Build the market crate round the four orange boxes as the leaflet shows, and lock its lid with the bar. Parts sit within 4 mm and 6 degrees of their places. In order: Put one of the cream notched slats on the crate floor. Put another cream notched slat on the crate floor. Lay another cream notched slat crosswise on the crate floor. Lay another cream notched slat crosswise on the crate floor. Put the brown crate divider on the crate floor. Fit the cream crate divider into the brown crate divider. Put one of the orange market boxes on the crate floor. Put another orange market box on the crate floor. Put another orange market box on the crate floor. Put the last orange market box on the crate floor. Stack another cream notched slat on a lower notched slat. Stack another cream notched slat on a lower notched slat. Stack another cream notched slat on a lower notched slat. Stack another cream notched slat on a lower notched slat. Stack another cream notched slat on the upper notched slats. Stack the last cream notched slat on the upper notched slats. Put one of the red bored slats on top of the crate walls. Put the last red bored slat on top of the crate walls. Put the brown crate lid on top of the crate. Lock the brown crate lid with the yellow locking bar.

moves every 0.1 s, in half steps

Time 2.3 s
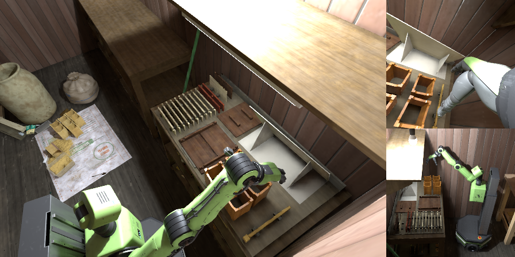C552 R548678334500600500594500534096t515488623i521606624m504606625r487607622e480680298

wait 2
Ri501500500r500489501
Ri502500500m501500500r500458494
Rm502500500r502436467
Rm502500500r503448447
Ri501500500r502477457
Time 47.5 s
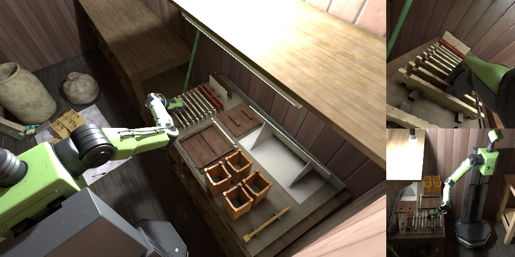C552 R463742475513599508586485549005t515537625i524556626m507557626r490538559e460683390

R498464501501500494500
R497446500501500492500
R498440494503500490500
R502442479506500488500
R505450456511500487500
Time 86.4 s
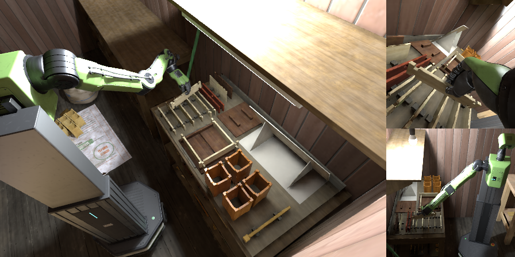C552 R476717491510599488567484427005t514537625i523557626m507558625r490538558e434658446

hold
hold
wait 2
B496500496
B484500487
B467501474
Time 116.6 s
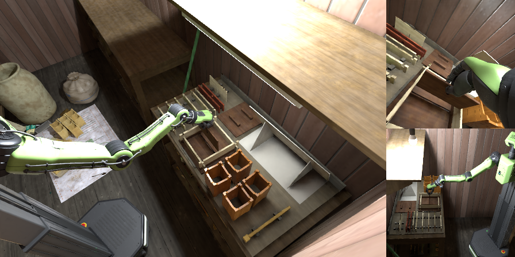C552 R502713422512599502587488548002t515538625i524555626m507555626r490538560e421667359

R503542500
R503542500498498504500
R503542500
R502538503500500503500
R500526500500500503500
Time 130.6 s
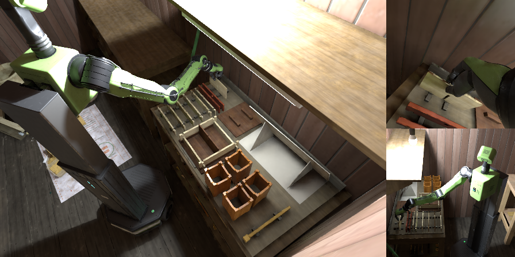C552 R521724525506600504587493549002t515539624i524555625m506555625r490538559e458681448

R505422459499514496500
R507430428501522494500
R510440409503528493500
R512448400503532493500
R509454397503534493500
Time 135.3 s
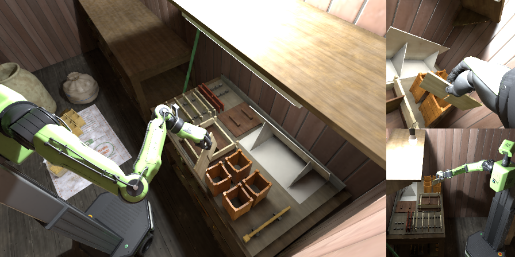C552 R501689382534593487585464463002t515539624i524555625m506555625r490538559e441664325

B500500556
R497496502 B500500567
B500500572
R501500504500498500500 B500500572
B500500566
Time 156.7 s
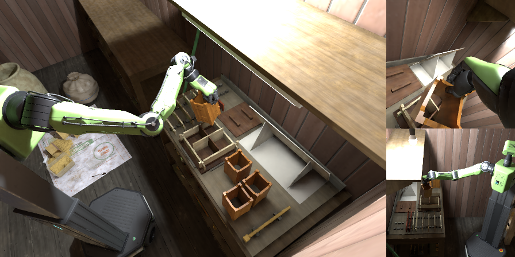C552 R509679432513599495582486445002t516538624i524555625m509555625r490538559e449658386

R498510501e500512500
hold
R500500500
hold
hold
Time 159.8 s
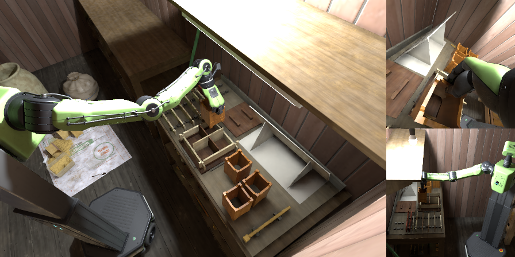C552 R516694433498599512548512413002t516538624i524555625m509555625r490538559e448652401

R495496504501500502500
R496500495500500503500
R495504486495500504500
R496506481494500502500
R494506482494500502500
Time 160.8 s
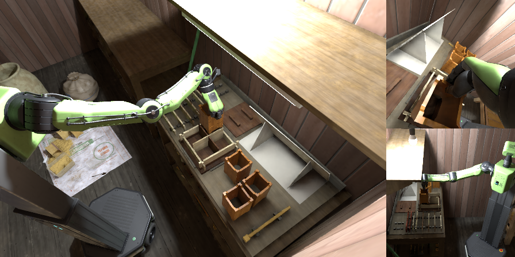C552 R514699428495600506548508412002t516538624i524555625m509555625r490538559e447654400

R497506492498500501500
R498506494
R499508498
R499514498
R499520498
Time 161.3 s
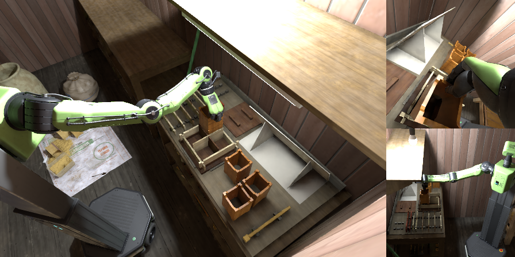C552 R514702427494600505547507412002t516538624i524555625m509555625r490538559e447655399

R500524500
R498526501
R498526501
R499526498
R499532498
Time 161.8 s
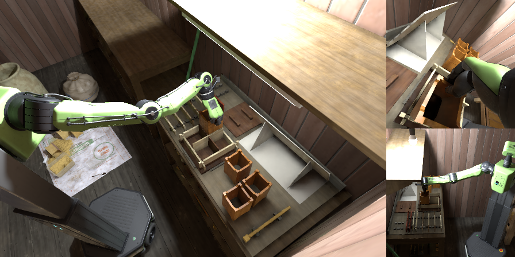C552 R514710427495600505548507412002t516538624i524555625m509555625r490538559e446656400

R499536498502500499500
R499540498
R500538500504500499500
R500532500
R500520500
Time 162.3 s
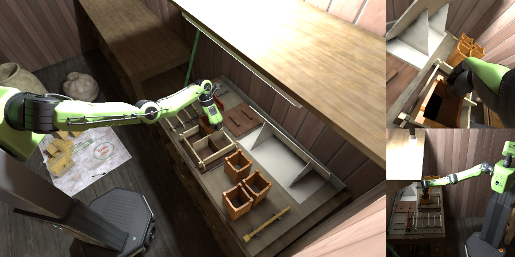C552 R514719427495600507547509412002t516538624i524555625m509555625r490538559e445658402

R500510500502500499500
hold
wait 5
R498500501t502516494i498493497m498493497
Rt499500500i500499500m500499500
Rt500499500i500502500m500501500
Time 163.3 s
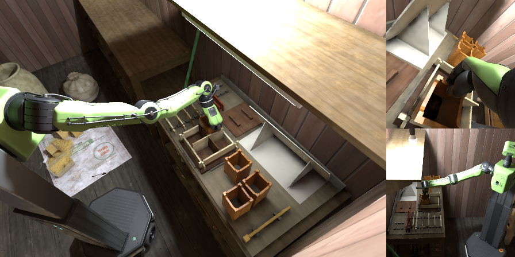C552 R514720427495600508548509412005t516536625i524555626m509556626r490538559e444658402

Rt500498500i500503500m500503500
Rt500497499i500504499m500504499
Rt500494500i500507500m500508500r500500502
Rt500495500m499506500r500501504
Rt500497500m498504500r500501505
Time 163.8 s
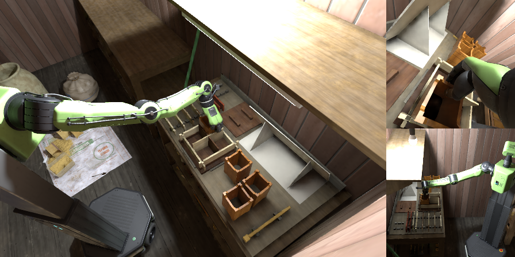C552 R514720427495600508548509412018t516530625i524563625m509564625r490539562e444658402

Rm498500500r500502504
Rt499500500m498499500r500501503
hold
Rm499500500
Rt500501500
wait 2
R500482500497500500500
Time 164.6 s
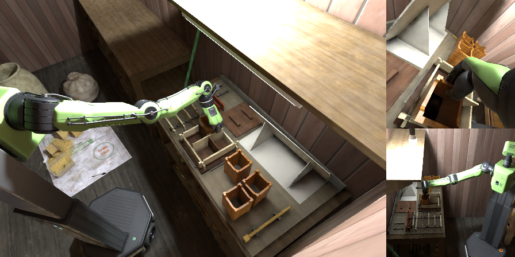C552 R514720427495600508548509412018t515531624i524563626m506563625r490540565e444658402

R499462498
R501444494496500501500r500500501
R507440485494500499500
R518456457489498495500
R528480430484498495500
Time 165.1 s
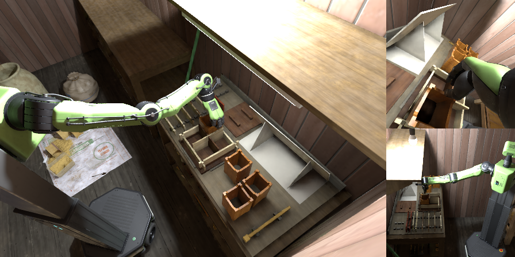C552 R516709423497600502548504412018t515531624i524563626m506563625r490540566e447657398

R535498413483498493500
R539504410481498491500
R537510411481496491500
R535512413481496491500
R532514418483496490500
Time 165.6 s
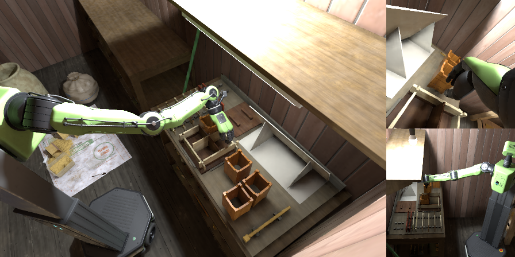C552 R526710400504599486550486414018t515531624i524563626m506563625r490540566e450658386

R529516427486496491500
R522520442490498493500
R514522458494498495500
R506516478
R503506493
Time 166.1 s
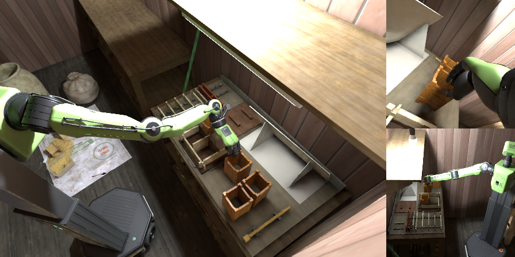C552 R531715386510597479551477417018t515531624i524563626m506563625r490540566e450659380

hold
hold
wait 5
R502502499
R504506499502498499500
R503516500503498498500
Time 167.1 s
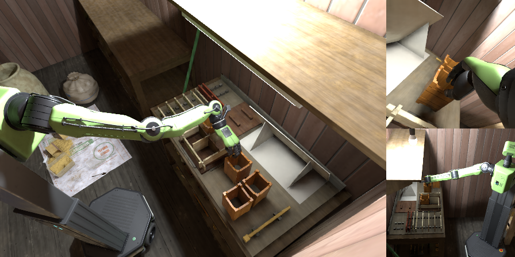C552 R532716386510597480551477417018t515531624i524563626m506563625r490540566e450659380

R501526502502498496500
R499530498502498496500
R499530498503498498500
R499524498504498499500
R497520500503498498500
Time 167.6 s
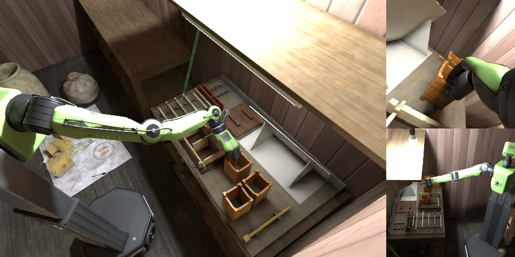C552 R532723386513598482552478418018t515531624i524563626m506563625r490540566e449663380

R498508501503498498500
hold
hold
hold
R500500500
hold
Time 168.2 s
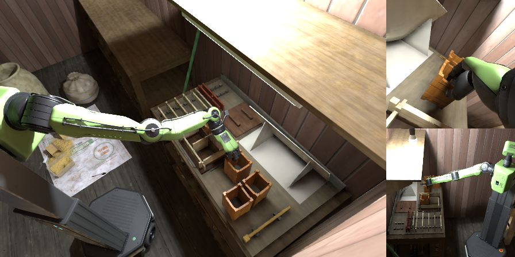C552 R532724386514598483553479418018t515531624i524563626m506563625r490540566e448662380

hold
Rt500505500i499494500m500495500
hold
Rt500505500i500494500m500495500
Rt500505500i500494500m500495500
Rt500505500i500494500m500495500
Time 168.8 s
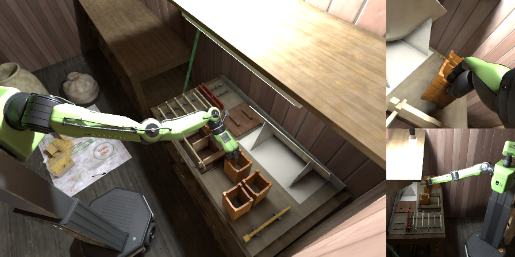C552 R532724386514598483553479418007t515536625i524557626m506558626r490540566e448662380

Rt500500499i500499500m500495500
Rt501511496i498493497m500495497r500501499
Rt503523490i497488494m499491494r500500497
Rt504532485i497485493m499487492
Rr500500497
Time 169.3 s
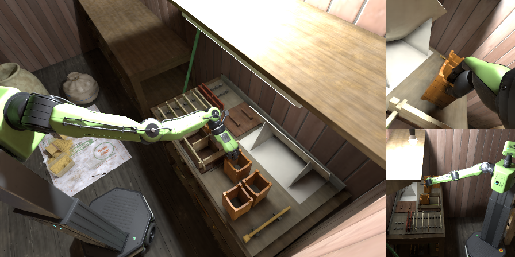C552 R532724386513598483553479418003t515537624i524555625m506555625r490540564e448662380

Rr500500497
Rr500500497
Rr500500497
hold
Rt504529486r500501497
Rr500497499
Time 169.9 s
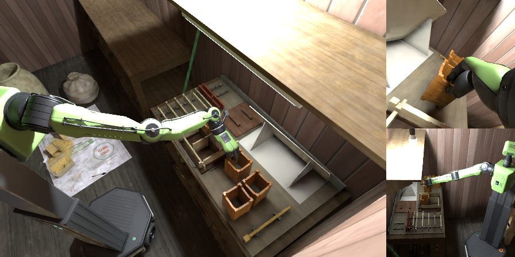C552 R532724386513598483553479418002t515538624i525554625m508555625r490540559e448662380

hold
hold
hold
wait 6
R498478501496500501500
R500456503493500500500
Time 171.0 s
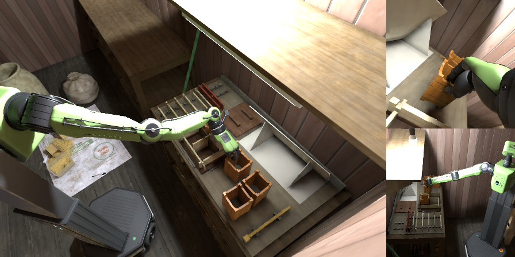C552 R532723386513598482553478418002t515538624i525555625m508556625r490537559e449662380

R499436506490500500500
R495424511487498502500
R484414526484488505500e511488477
R475408543482478506500
R466412555484470505500
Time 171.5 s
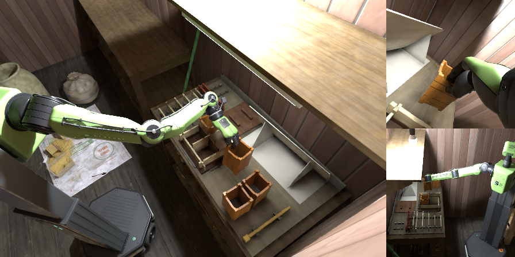C552 R530703391513595472560470426002t515538624i525555625m508556626r490537559e451658375

R458424558484468505500
R455432560485464503500
R453438561488464504500
R450446561489464505500
R449450562491462504500
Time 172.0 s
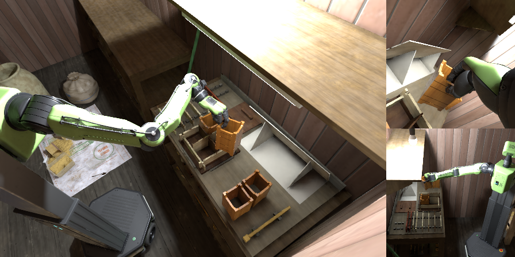C552 R518686406520592466580465451002t515538624i525555625m508556626r490537559e452657370

R447456563494462505500
R445462564495462504500
R442470567501462504500
R437478570501462504500
R436488571505462506500
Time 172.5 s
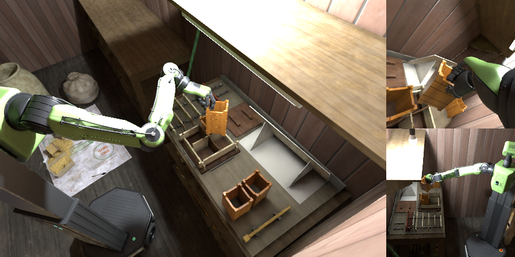C552 R504677423527592471593467482002t515538623i525555625m508557626r490537559e451659371

R435494574506462505500
R432500574509462506500
R431502575510464507500
R430506573510464507500
R430510573510464507500
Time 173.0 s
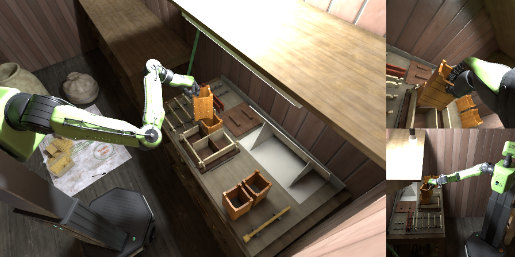C552 R487677443529595488595473512002t515538623i525555625m508557626r490537559e446667377

R428514575510464507500
R427516573510464507500
R424518572510464507500
R422520574513464508500
R422522574513464508500
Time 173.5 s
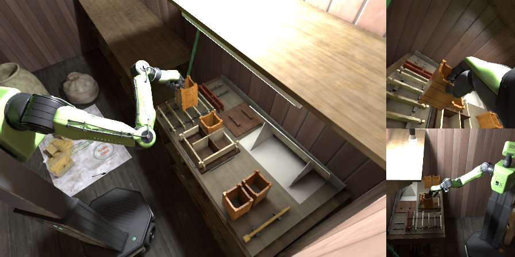C552 R468682462523597505589477540002t515538623i525555625m508557626r490537559e436678385

R422524574510464507500
R422526574510466507500
R421526572512468506500
R425524567512470506500
R432522559509474506500
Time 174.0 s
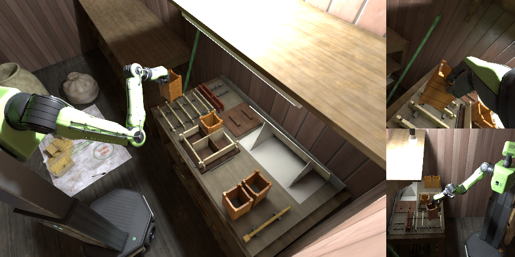C552 R448689481514597520575477562002t515538623i525555625m508557626r490537559e421688393

R445518547508480504500
R460512537507484503500
R477506519
R490500507
hold
